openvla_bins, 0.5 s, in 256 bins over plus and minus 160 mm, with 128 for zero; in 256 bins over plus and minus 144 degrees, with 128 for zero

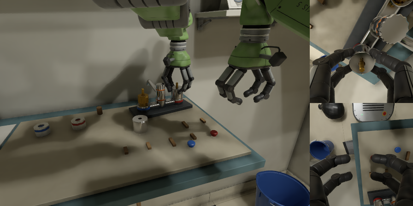R 229 -5 486, 3 91 40, -97 12 -21, 35, tips 19 -26 131, 18 25 131, -18 24 130, -18 -25 131. L 88 -57 735, 3 91 40, -81 -22 55, 27, tips 19 22 146, 18 -21 146, -18 -23 146, -18 24 146. Base. Camera 336, -3 -91 -41

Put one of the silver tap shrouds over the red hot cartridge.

128 128 128 128 128 128 71 128 128 128 128 128 128 128 128 128 128 128 128 129 129 128 128 128 128 59 129 135 130 126 119 130 126 117 131 126 139 131 128 128 128
